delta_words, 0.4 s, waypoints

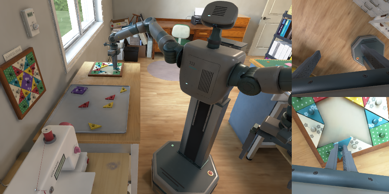R -253 695 1519, 1 100 0, 46 -1 89, 14. L 396 476 331, 0 100 0, -70 0 71, 128. Base. Camera 1594, 3 56 83, 100 -5 0

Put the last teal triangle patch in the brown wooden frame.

R down 20 near 2 close 7 L near 1 tipaway 0 B500500500
